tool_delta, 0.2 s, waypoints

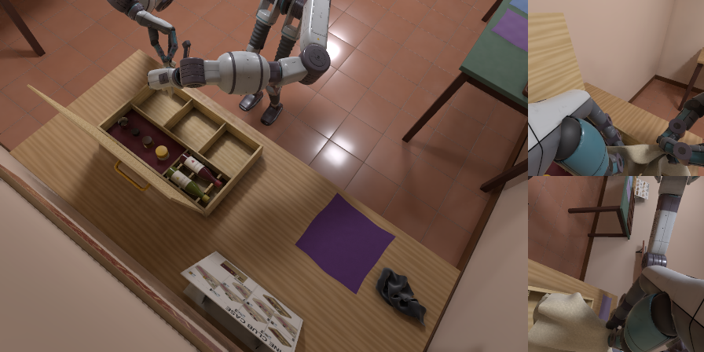R -291 1053 943, 18 58 -80, 97 -1 22, 0, tips 19 49 153, 30 66 156, 6 59 153. L -293 1084 859, -8 84 54, 97 -6 24, 0, tips 21 -50 151, 30 -69 153, 6 -69 153. Base. Camera 2197, 7 91 40, 100 -8 0

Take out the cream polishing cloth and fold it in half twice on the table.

R489500493500501500500t503514496i499489497m500499500 L511502476500484499501t502494498i500505498m500501500 B500500500
